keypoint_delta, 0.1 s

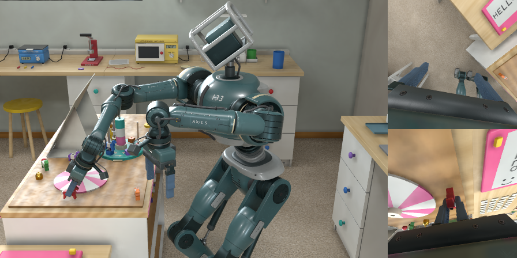R -442 836 1453, -47 88 3, -6 0 -100, 15. L -93 632 1141, 0 100 0, -51 0 86, 110. Base. Camera 887, 0 38 93, 100 0 0

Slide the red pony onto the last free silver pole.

R513482539496500478503500494 L500500500 B500500500
